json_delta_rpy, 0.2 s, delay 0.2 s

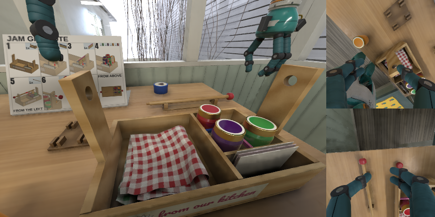R 510 -381 162, 0 1 -100, -100 0 0, 41, tips 0 -29 145, 12 28 147, -12 28 147. L 324 117 227, -8 -10 -99, 77 -63 0, 72, tips 0 45 145, 12 -44 146, -12 -44 146. Base. Head -10 30. Camera 197 -15 228, 85 -15 -50, -17 -99 0

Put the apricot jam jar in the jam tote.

{"left": {"position": {"x": -13.0, "y": 22.8, "z": -22.5}, "rotation": {"roll": -0.3, "pitch": 0.4, "yaw": -2.9}, "grip": 0.59}}
